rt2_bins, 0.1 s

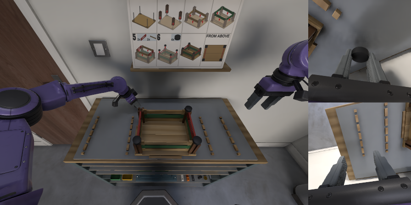R 431 -428 253, 0 0 -100, 2 100 0, 59. L 627 105 60, 21 -33 -92, 85 53 0, 34. Base. Camera 131 -1 592, 69 -1 -72, -1 -100 0

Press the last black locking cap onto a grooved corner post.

0 128 128 128 128 128 128 94 121 134 141 128 128 118 254 128 128 128
